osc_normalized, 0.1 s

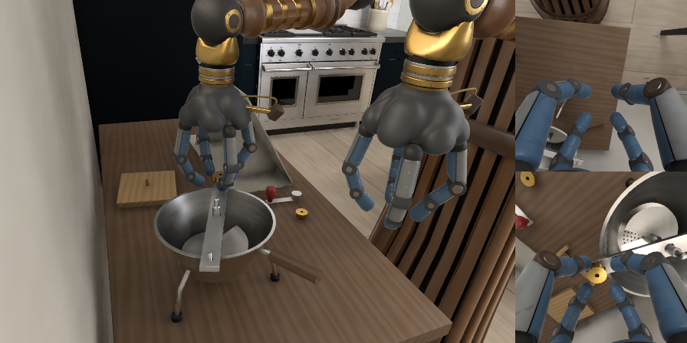R 608 -57 161, 0 0 -100, 100 1 0, 46, tips 0 -33 179, 32 1 178, 0 33 179, -32 0 179. L 437 222 218, 0 0 -100, -71 71 0, 49, tips 0 35 179, 34 0 179, 0 -34 179, -34 0 179. Camera 841 539 508, -42 -78 -47, -89 45 6

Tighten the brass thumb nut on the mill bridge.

[-0.001, -0.003, 0.003, 0.000, -0.001, 0.299, 0.53, 0.000, 0.000, 0.000, 0.000, 0.006, 0.004, 0.000, 0.000, 0.000, 0.000, 0.000, 0.000, 0.000, 0.000, 0.000, 0.000, 0.000, 0.000, 0.49, 0.000, 0.000, 0.000, 0.000, 0.000, 0.000, 0.000, 0.000, 0.000, 0.000, 0.000, 0.000]
